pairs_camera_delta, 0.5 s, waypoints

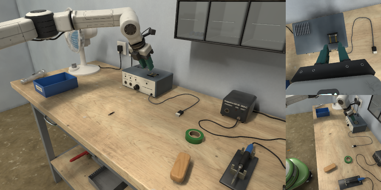R 22 -138 881, 33 60 73, 76 30 -58, 31. Camera 1312, 0 -89 -45

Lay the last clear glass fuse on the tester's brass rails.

position x=+3 y=-2 z=+3 rotation rx=+0.2 ry=+0.6 rz=+0.0 grip=-6
